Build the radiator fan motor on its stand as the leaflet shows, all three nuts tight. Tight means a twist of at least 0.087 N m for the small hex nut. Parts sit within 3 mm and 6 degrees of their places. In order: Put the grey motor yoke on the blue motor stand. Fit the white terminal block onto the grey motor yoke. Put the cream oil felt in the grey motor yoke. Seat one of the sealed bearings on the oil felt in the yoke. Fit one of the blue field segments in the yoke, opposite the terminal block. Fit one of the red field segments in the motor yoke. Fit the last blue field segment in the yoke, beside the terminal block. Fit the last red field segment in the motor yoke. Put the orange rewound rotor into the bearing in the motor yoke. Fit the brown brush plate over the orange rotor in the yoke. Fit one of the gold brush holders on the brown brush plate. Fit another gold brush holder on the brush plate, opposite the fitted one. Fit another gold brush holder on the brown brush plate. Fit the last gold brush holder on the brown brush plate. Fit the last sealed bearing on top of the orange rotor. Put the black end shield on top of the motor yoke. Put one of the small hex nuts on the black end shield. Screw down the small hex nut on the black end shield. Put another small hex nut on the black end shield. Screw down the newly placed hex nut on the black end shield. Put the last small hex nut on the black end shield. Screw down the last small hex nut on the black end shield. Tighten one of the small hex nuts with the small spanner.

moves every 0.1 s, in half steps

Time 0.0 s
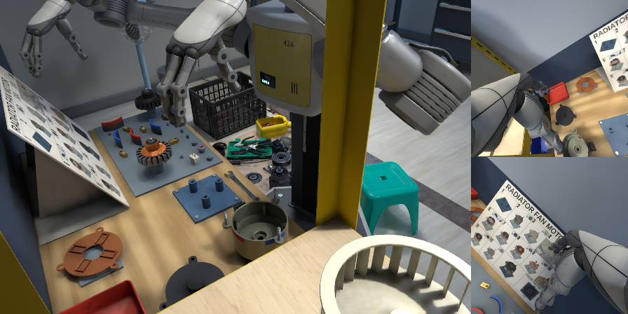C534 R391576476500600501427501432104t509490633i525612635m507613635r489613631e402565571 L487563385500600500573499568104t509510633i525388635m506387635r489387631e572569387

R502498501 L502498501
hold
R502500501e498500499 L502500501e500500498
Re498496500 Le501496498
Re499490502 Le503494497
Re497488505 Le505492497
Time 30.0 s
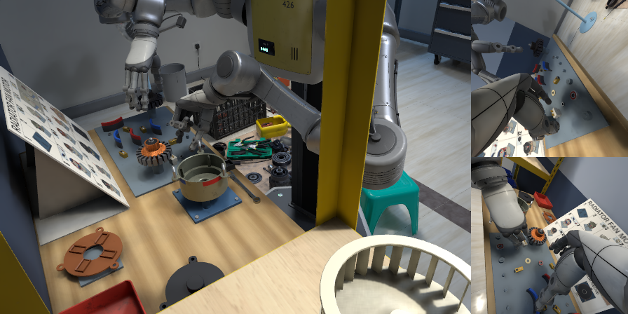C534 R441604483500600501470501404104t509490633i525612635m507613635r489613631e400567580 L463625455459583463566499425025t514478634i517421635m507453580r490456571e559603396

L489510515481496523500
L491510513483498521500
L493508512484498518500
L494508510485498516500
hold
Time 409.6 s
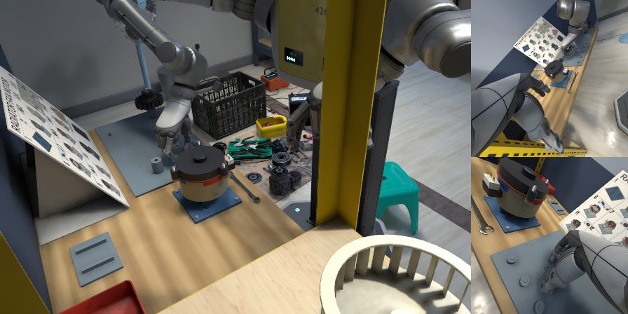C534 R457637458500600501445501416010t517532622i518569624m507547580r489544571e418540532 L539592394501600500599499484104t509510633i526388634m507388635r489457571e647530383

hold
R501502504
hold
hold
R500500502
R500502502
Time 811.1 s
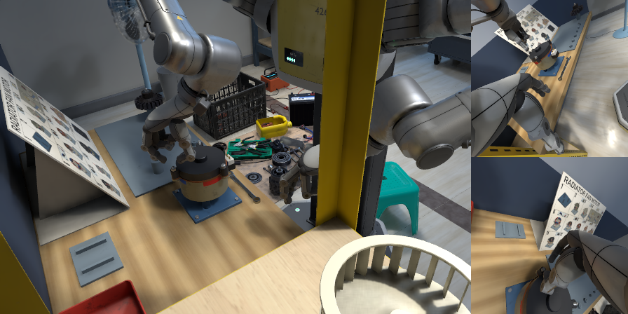C534 R463607410501600501402500520010t517532622i518570624m507547580r489544571e457516474 L535622391501600500598500478104t509510633i526388634m507388635r489457571e633531374

R501478506500488500500
R497486511500486500500
R492492518500482500500
R491494529500478500500
R489494540500476500500
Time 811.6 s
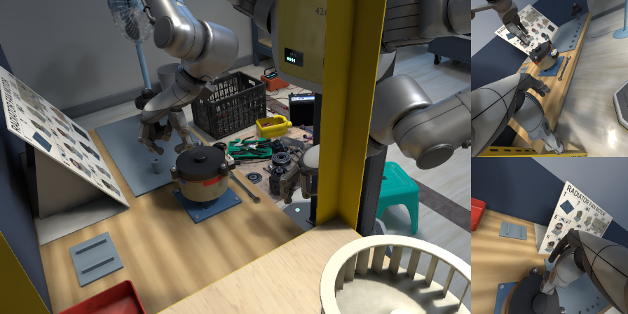C534 R461605415500600501400500503010t517532622i518570624m507547580r489544571e454512480 L535622391501600500598500478104t509510633i526388634m507388635r489457571e633531374

R490494550498476499500
R488494559500476498500
R485492565500476500500i500499500
R483492570500476500500
R482496577502474500500
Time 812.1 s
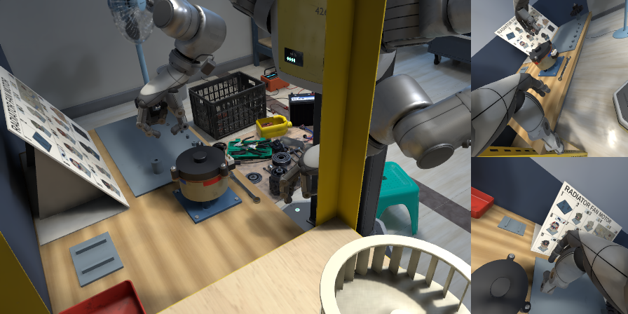C534 R457603431501600500402501479010t517532622i518569624m507547580r489544571e444506496 L536622391500600500598500478104t509510633i526388634m507388635r489457571e633531374

R483498581502474500500e468484578
R483498581500474500500e471486582
R483498579500472500500e470494588
R484500574502472500500e473500589
R485500570502472501500e479504590
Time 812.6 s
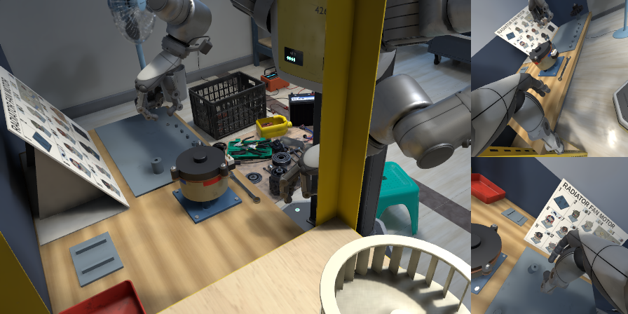C534 R452603452500600501411501454010t517532622i518569624m507547580r489544571e436503521 L535622391500600500598500478104t509510633i526388634m507388635r489457571e633531374

R486500569502474501500e482506591
R487500573502474501500e485508597
R485500574503474503500e488512602
R484504574503474503500e494518609
R485508572502474501500e499524612
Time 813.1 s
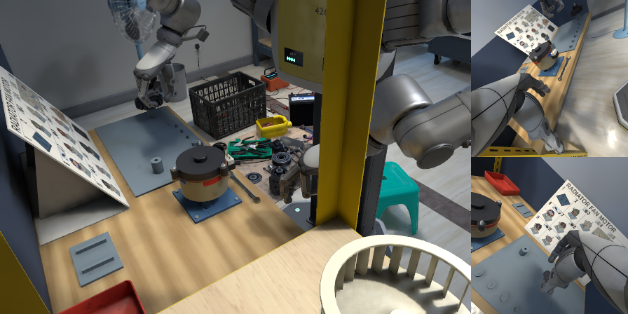C534 R448604471497600503426500433010t517532622i518569624m507547580r489544571e433506549 L535622391500600500598500478104t509510633i526388634m507388635r489457571e633531374

R487510571502474501500
R488512569502474501500
R490512566503474503500
R493514564503476503500
R494516557502476501500e525558601
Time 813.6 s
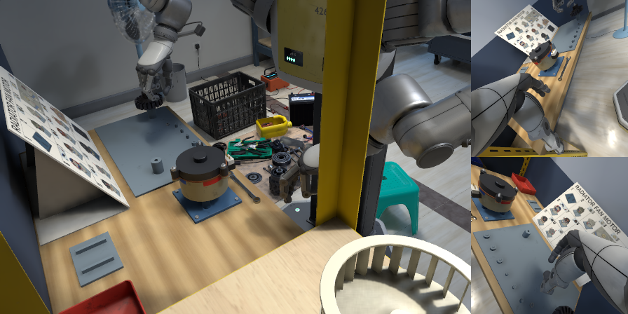C534 R445608489494600503445499416010t517532622i518569624m507547580r489544571e436517580 L535622391500600500598500478104t509510633i526388634m507388635r489457571e633531374

R494516549502476501500e527558590
R492516543502476501500e529552575
R493518537502480501500e527544559
R494522533502484501500
R497532528502486500500
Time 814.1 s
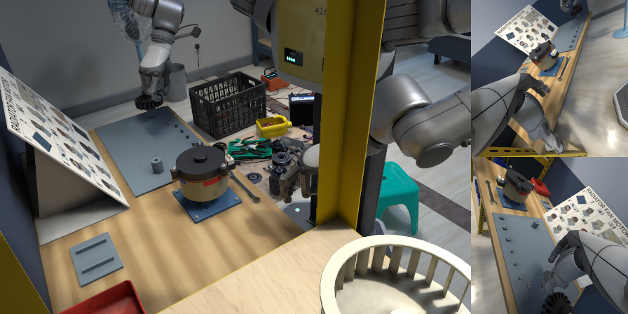C534 R443614499491600504462501407010t517532622i518569624m507547580r489544571e444530600 L535622391501600500598500478104t509510633i526388634m507388635r489457571e633531374

R498544523500490500500
R499548519500492500500
R500548515500492500500
R498544509
R498540507500498500500
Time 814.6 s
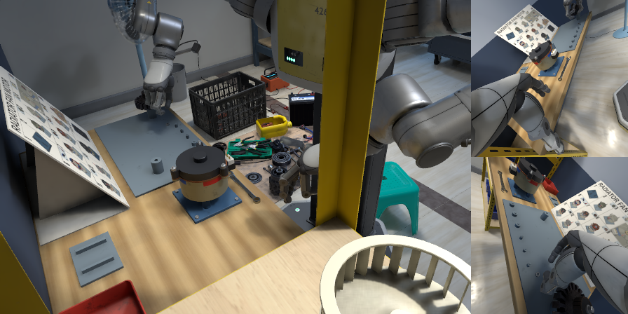C534 R442627503491600503469501405010t517532622i518569624m507547580r489544571e443532601 L535622391501600500598499478104t509510633i526388634m507388635r489457571e633531374

R500536506
R501532504e481508482
R500518502
R500506502
hold
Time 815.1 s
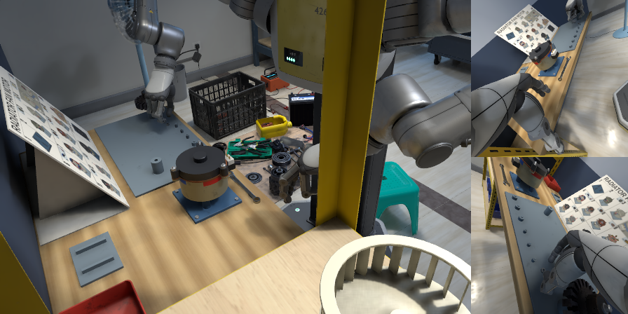C534 R442633503492600504469501405010t517532622i518569624m507547580r489544571e439533597 L535622391501600500598499478104t509510633i526388634m507388635r489457571e633531374

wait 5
R502498500
hold
hold
hold
R500500502
R503504503
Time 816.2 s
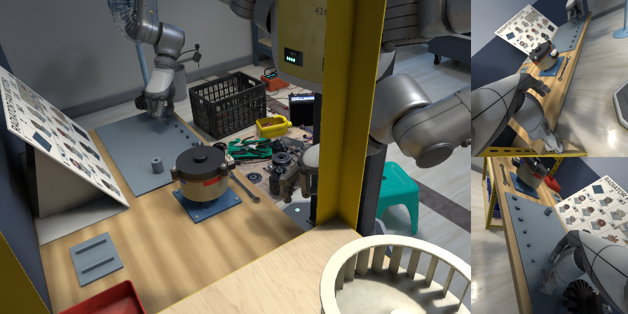C534 R442633503491600504469501405010t517532622i518569624m507547580r489544571e439533597 L535622391501600500598499478104t509510633i526388634m507388635r489457571e633531374

R503508503
R502508501
R500508502
R500510502
R500508502
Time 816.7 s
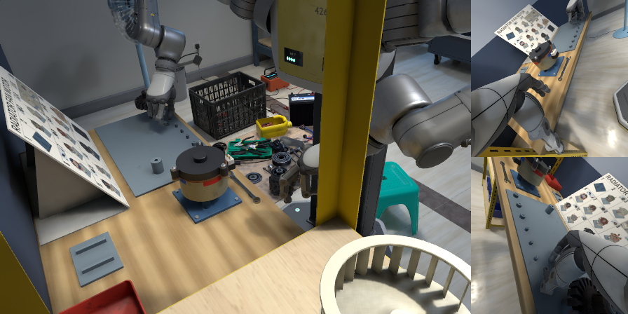C534 R442636504492600504469501405010t517532622i518569624m507547580r489544571e438534595 L535622391501600500598499478104t509510633i526388634m507388635r489457571e633531374

R500506502
hold
R500500502
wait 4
R502500501
R502502501
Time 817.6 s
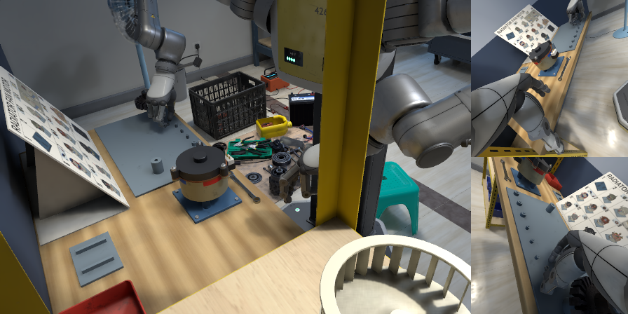C534 R442637504491600504469501405010t517532622i518569624m507547580r489544571e437534595 L535622391501600500598499478104t509510633i526388634m507388635r489457571e633531374

hold
hold
R500500502
R500502502
hold
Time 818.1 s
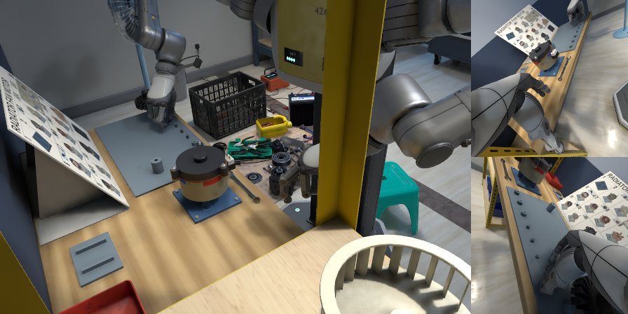C534 R442638504491600504469501405010t517532622i518569624m507547580r489544571e437534594 L535622391501600500598499478104t509510633i526388634m507388635r489457571e633531374

R502500500
hold
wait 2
Rt500503500i500497500
Rt501505500i500495500
hold
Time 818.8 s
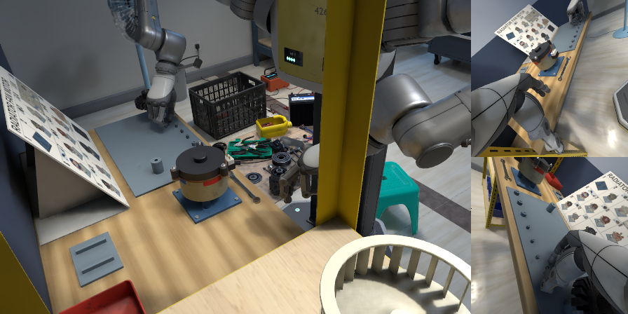C534 R442638504491600503469501405005t517535622i518566624m507547580r489544571e437534594 L535622391501600500598499478104t509510633i526388634m507388635r489457571e633531374

Rt501505500i501495500
Rt501505500i501495500
Rt501505500i501495500
Rt501505500i500495500
Rt500501500i499500500
R500502502t500503498i500497498m500500499r500500499
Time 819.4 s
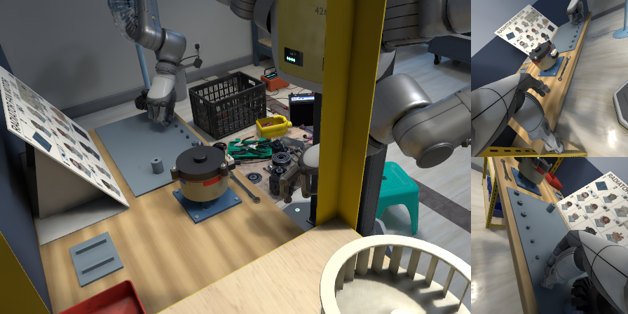C534 R442638504491600504469501405000t518541623i519561624m507547580r489544571e437534594 L535622391501600500598500478104t509510633i526388634m507388635r489457571e633531374

R500502502t500505498i501496498m500500496r500500497
R500500502t500505498
Rm500500497r500500497
Rt500504499m500500497r500500497
Rt500504499m500500497r500500497
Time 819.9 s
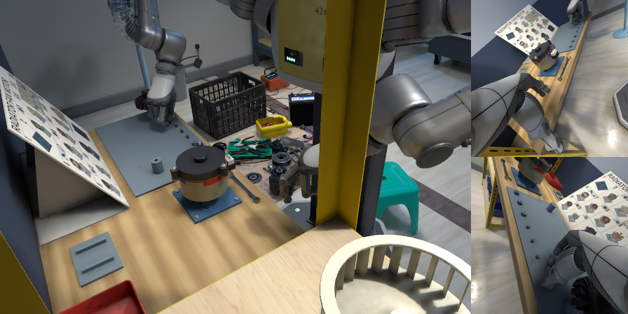C534 R442638504491600504469501405000t518541622i519561624m507547575r489544567e437534594 L535622391501600500598499478104t509510633i526388634m507388635r489457571e633531374

hold
Rm500500497r500501497
hold
hold
Ri500496498m500501498r500501498
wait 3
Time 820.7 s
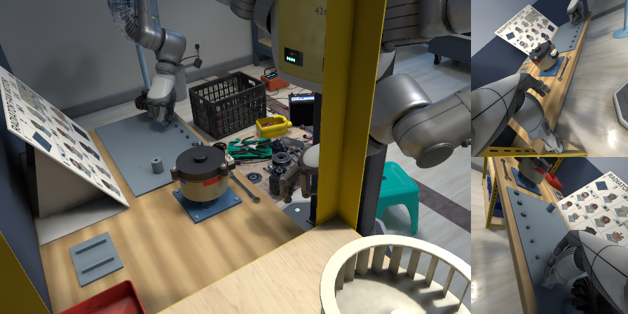C534 R442638504491600504469501405000t518541622i519561623m507548570r489546562e437534594 L535622391501600500598499478104t509510633i526388634m507388635r489457571e633531374

R500494502
R502488501
R502484500
R500484500
R500484500t500503499i501497499m500500501
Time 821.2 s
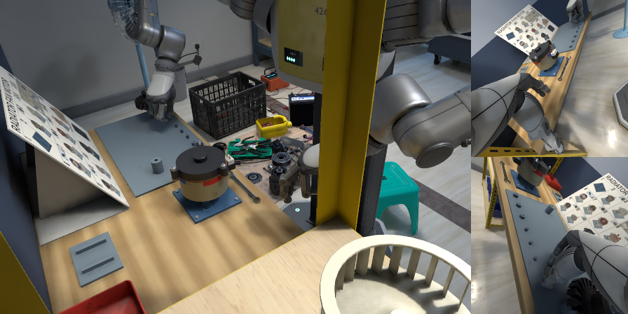C534 R442635504491600504469501405000t518541622i519561623m507548570r489546562e438534596 L535622391501600500598499478104t509510633i526388634m507388635r489457571e633531374

R502484501t500503499m500500502r500500502
R502486501t500503499m500500503
R502486501t500503499i500497499r500499502
R502484501t500503499r500499502
R502484500
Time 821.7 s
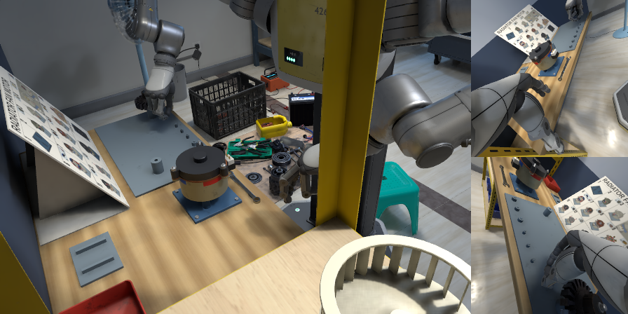C534 R442631504491600504469501405000t518541622i519561624m507548572r489545564e441533599 L535622391501600500598499478104t509510633i526388634m507388635r489457571e633531374

R500490500
R500496502
hold
hold
R504486499
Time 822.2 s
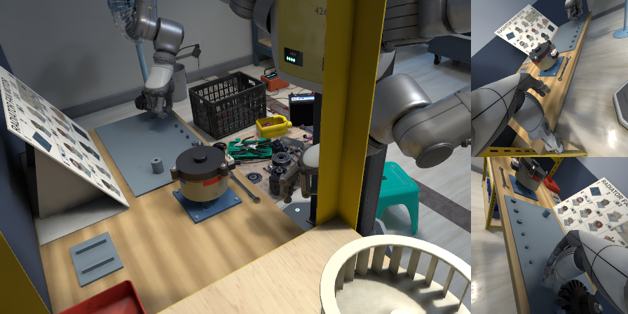C534 R442630504491600504469501405000t518541622i519561624m507548572r489545565e441533600 L535622391501600500598499478104t509510633i526388634m507388635r489457571e633531374

R505472495
R504464493
R504464493
R505466488
R507468486
